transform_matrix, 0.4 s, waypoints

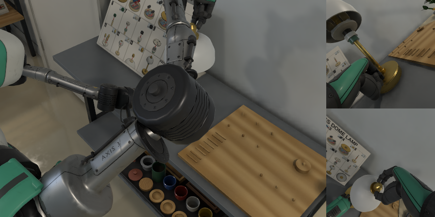R 607 -115 318, 1 -2 -100, 100 -9 1, 27, tips 16 27 124, 24 69 126, 6 69 126, -10 42 56, -22 42 51. L 572 -94 22, 45 -24 -86, -76 40 -51, 0, tips 21 -44 80, 17 -51 125, 6 -44 75, -10 -40 66, -23 -39 60. Base. Camera -13 -540 770, 55 45 -71, 64 -77 1
right matrix: 0.092 0.996 0.007 0.607 0.996 -0.092 -0.022 -0.115 -0.022 0.009 -1.000 0.318; gripper: 0.027; thumb: 0.016 0.027 0.124; index: 0.024 0.069 0.126; middle: 0.006 0.069 0.126; ring: -0.010 0.042 0.056; little: -0.022 0.042 0.051
left matrix: -0.463 -0.762 0.454 0.572 -0.887 0.396 -0.239 -0.094 0.002 -0.513 -0.858 0.022; gripper: 0.000; thumb: 0.021 -0.044 0.080; index: 0.017 -0.051 0.125; middle: 0.006 -0.044 0.075; ring: -0.010 -0.040 0.066; little: -0.023 -0.039 0.060
base: 0.000 0.000 0.000

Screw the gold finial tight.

right matrix: -0.668 0.744 0.002 0.613 0.744 0.668 -0.013 -0.117 -0.011 -0.007 -1.000 0.315; middle: 0.006 0.068 0.126; little: -0.021 0.041 0.052
left matrix: -0.458 -0.776 0.434 0.575 -0.889 0.401 -0.222 -0.093 -0.002 -0.487 -0.873 0.003; thumb: 0.022 -0.044 0.080; index: 0.016 -0.052 0.125; middle: 0.006 -0.043 0.074; ring: -0.010 -0.040 0.067; little: -0.022 -0.038 0.060
